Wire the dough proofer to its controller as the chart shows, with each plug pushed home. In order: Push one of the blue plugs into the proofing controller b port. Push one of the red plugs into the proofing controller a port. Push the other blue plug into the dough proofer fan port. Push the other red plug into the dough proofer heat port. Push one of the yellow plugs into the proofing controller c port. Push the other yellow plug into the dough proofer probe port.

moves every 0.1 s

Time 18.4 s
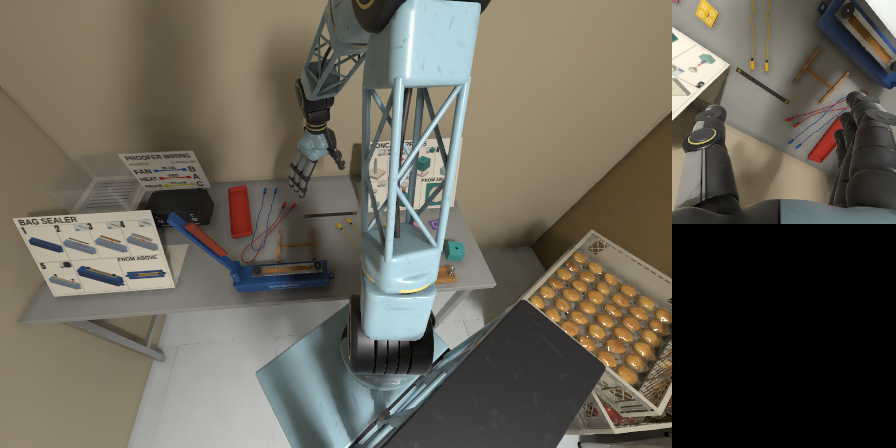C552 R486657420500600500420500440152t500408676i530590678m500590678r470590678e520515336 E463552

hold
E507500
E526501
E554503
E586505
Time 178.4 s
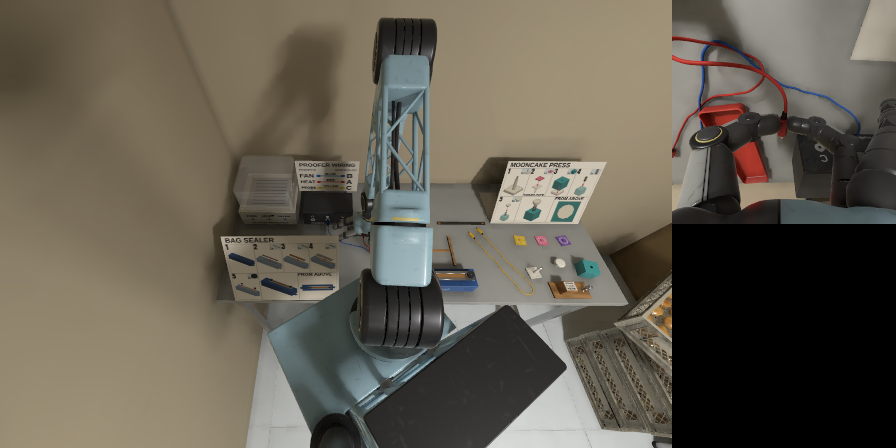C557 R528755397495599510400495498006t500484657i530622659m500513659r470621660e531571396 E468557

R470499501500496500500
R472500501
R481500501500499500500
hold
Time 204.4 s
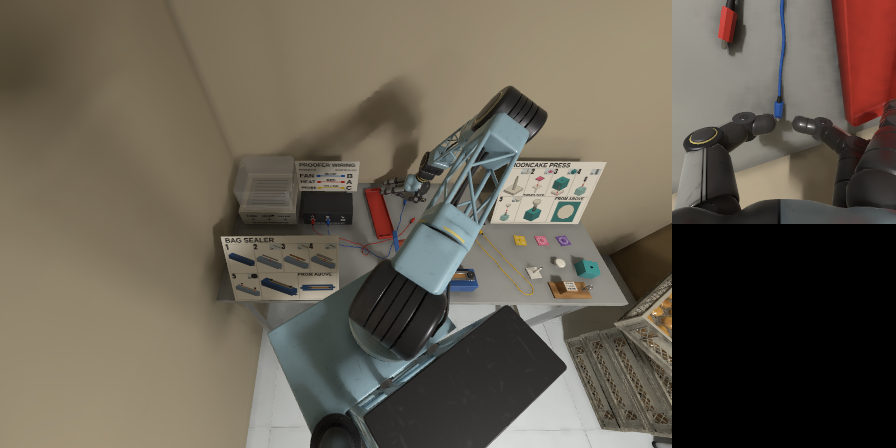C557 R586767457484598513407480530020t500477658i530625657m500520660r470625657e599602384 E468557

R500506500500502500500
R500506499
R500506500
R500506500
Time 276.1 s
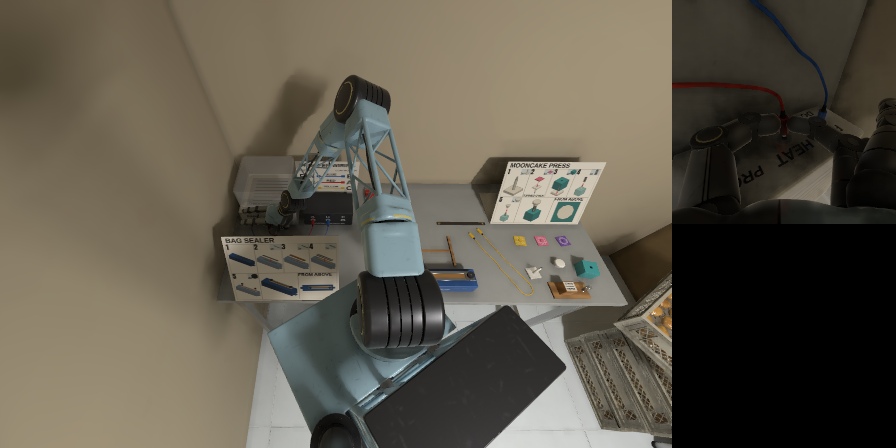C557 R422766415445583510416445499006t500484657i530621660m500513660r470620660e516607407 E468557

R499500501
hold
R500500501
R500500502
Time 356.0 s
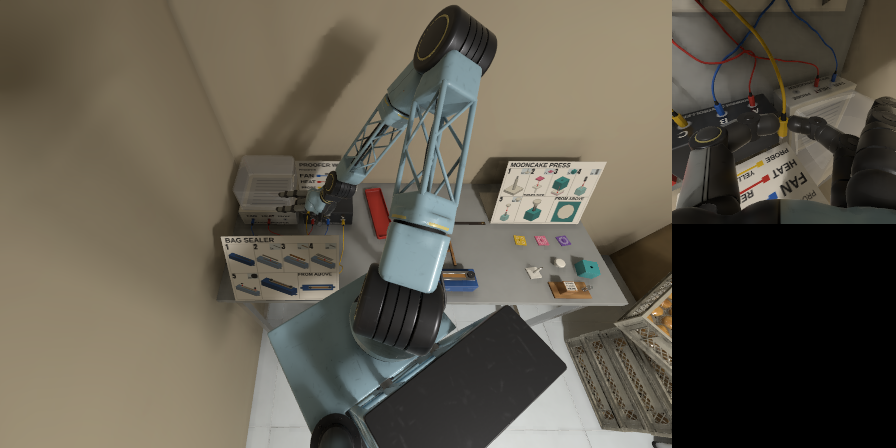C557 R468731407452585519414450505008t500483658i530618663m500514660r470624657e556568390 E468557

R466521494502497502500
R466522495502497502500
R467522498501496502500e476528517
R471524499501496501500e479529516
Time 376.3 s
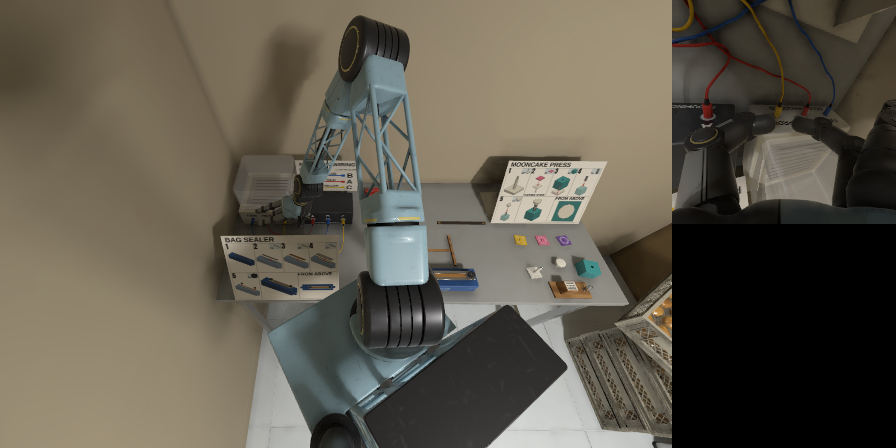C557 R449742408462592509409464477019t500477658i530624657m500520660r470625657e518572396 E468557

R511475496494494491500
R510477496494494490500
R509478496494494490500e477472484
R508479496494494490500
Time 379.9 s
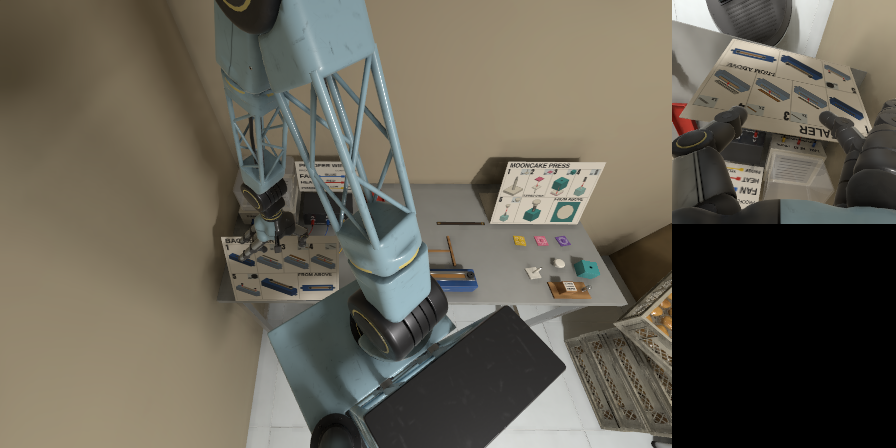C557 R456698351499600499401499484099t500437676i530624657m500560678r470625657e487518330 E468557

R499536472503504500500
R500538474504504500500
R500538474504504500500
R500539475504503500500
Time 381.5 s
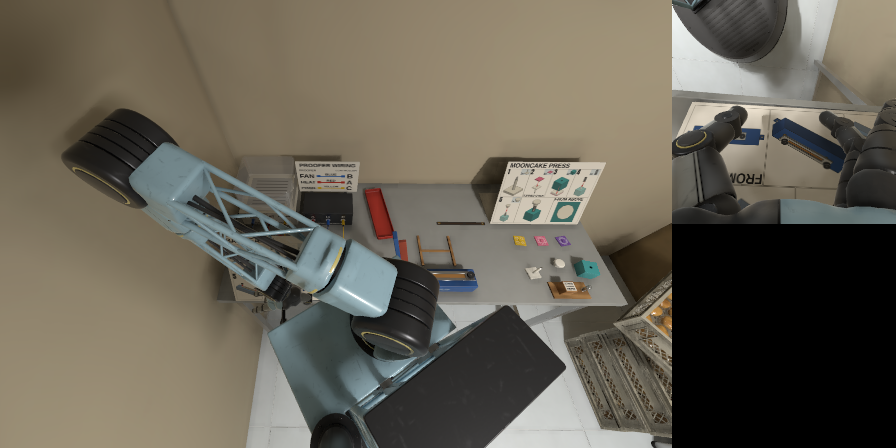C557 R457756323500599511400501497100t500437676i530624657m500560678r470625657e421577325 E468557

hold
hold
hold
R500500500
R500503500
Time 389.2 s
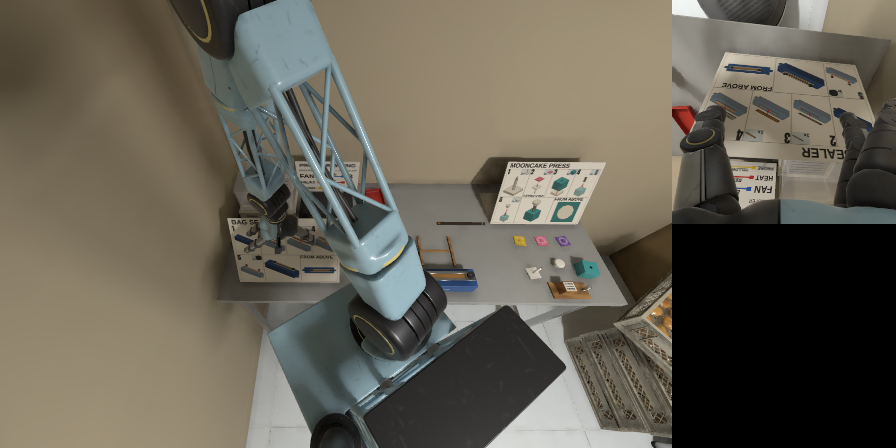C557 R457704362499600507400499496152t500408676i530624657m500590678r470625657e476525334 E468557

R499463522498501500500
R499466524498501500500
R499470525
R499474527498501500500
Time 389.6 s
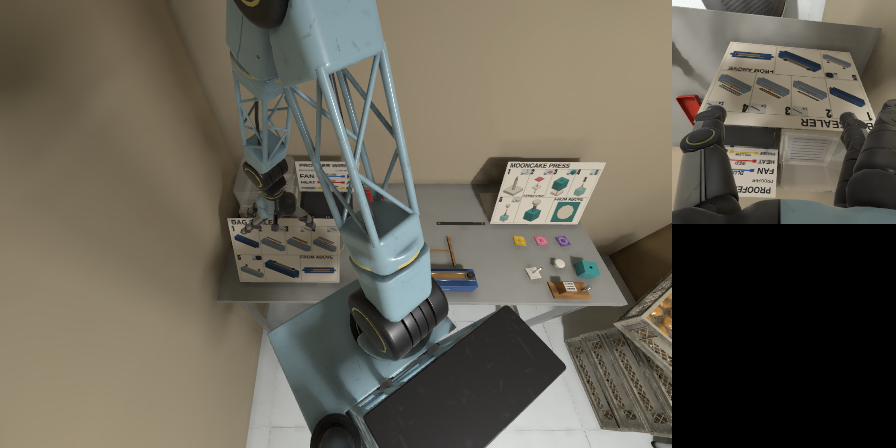C557 R456691371499600505400500497152t500408676i530624657m500590678r470625657e490518332 E468557

R500477530498502500500
R500479533498502500500
R498481536498501500500
R498483537498501500500
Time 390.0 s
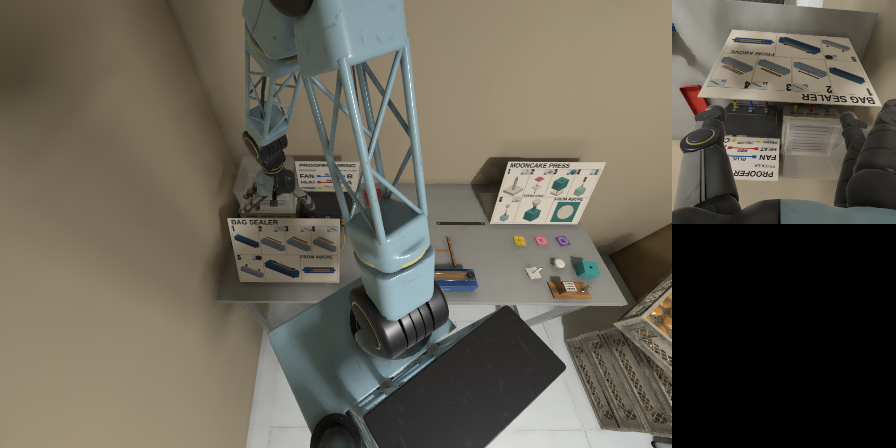C557 R456682385500600502400500499152t500408676i530624657m500590678r470625657e497517334 E468557

R497487536
R498491531499501500500
R499494523499501500500
R500496516
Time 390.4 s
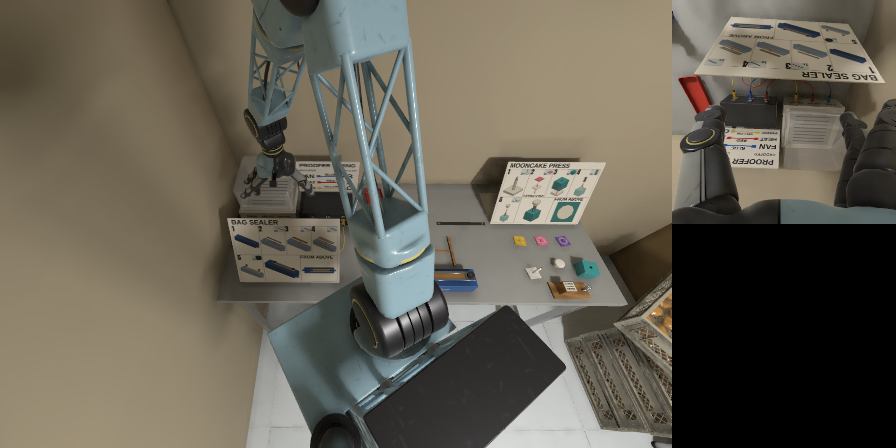C557 R455679396500600500400500501152t500408676i530624657m500590678r470625657e499518339 E468557

R500498509
hold
hold
hold
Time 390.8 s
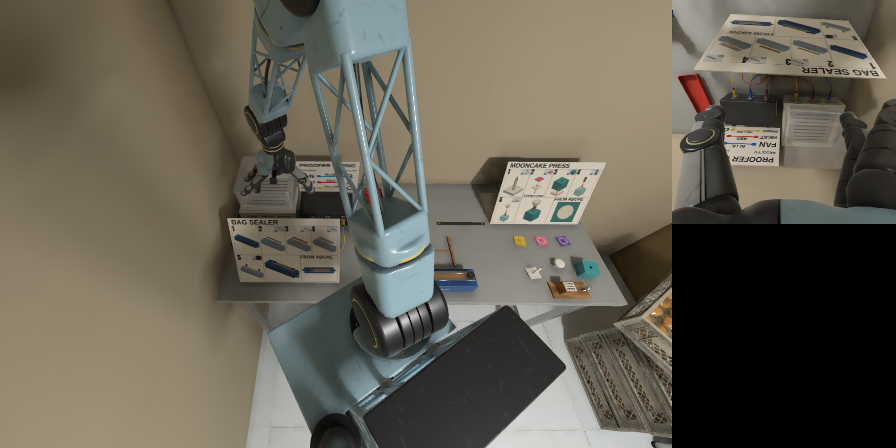C557 R455679397500600500400500501152t500408676i530624657m500590678r470625657e499519340 E468557

hold
hold
hold
hold
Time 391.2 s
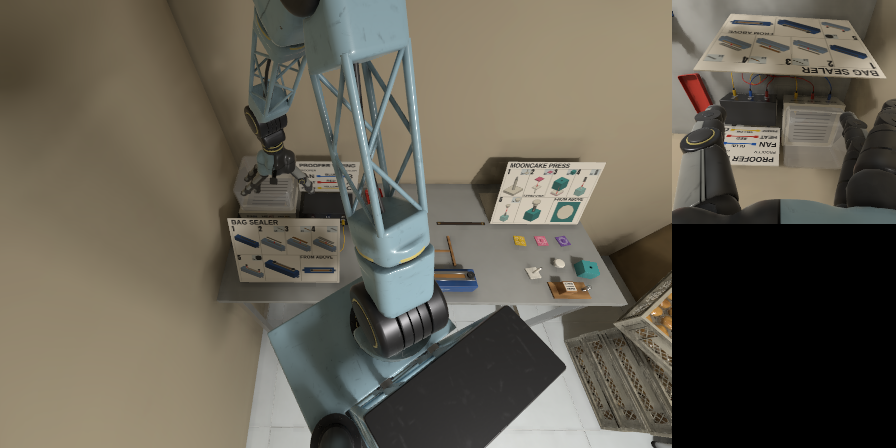C557 R455679397500600500400500501152t500408676i530624657m500590678r470625657e499519340 E468557

hold
hold
hold
hold
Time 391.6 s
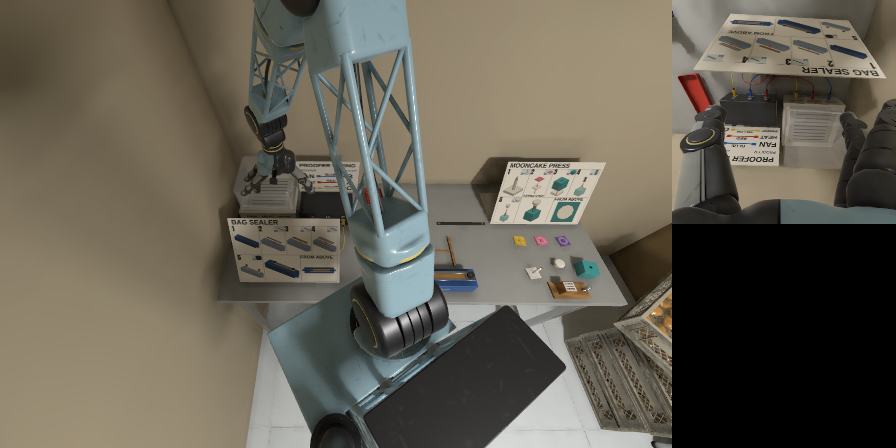C557 R455679397500600500400500501152t500408676i530624657m500590678r470625657e499519340 E468557

done
